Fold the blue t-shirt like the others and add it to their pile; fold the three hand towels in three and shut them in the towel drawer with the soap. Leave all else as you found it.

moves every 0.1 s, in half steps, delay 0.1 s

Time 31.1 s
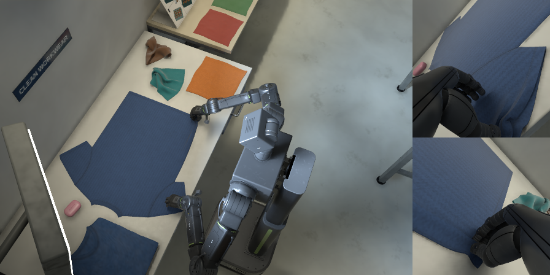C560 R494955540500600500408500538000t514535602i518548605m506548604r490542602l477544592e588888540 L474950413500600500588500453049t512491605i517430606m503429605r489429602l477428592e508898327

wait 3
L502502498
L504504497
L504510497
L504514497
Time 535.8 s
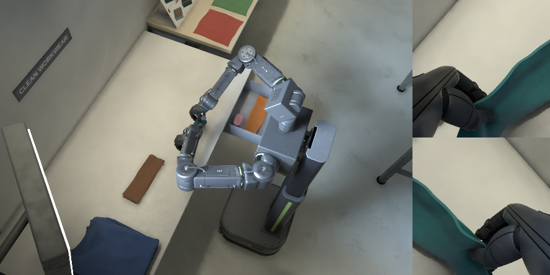C560 R498934526519598491410521538004t514529604i519546606m503545605r489540603l477541592e559854571 L482933485519598492590479463003t514470604i519454606m503454606r489462602l477460592e490857409

R562496449 L563492447
R545496462 L547496457
R533496474 L533500469499500498500
hold
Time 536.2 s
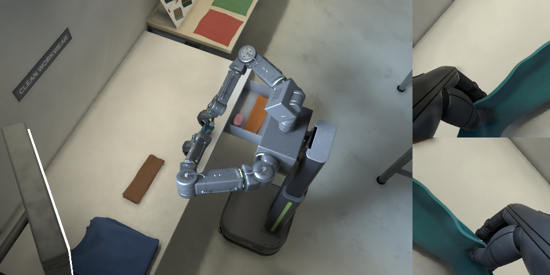C560 R508933518519598491410521538004t514529604i519546606m503545605r489540603l477541592e559854571 L492932476520598492590479463003t514470604i519454606m503454606r489462602l477460592e490857401

R510498494
hold
hold
hold
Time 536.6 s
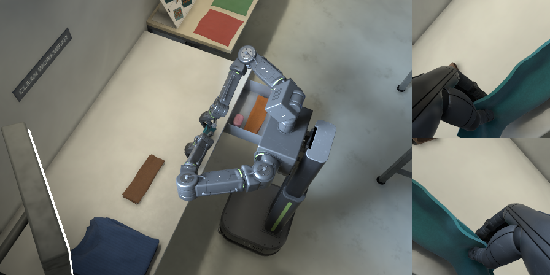C560 R510933516520598491410522538004t514529604i519546606m503545605r489540603l477541592e559855571 L494933474520598492590478463003t514470604i519454606m503454606r489462602l477460592e490857399

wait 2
B494499500
B482496500
B467493499
B455491499
